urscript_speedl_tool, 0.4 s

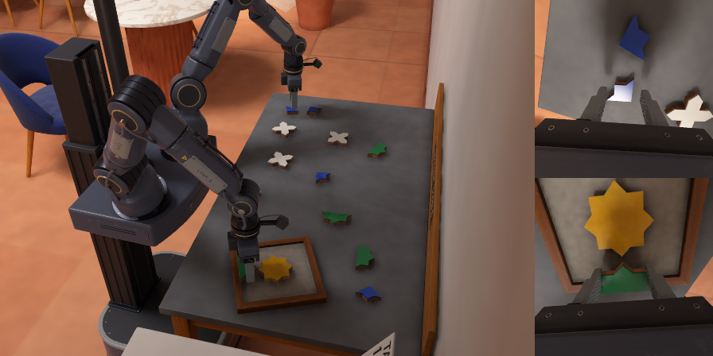R -75 1001 937, 0 100 0, 14 0 -99, 62. L 67 997 1750, 0 100 0, 6 0 -100, 48. Base. Camera 1044, -2 61 79, 100 3 0

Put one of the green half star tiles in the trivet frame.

speedl(in_tool([0.005, -0.001, 0.007, 0.00, 0.00, 0.00]), a=5) # right
rq_move(137) # right
speedl(in_tool([0.000, 0.000, 0.000, 0.00, 0.00, 0.00]), a=5) # left
rq_move(143) # left
set_base([0.000, 0.000, 0.000])
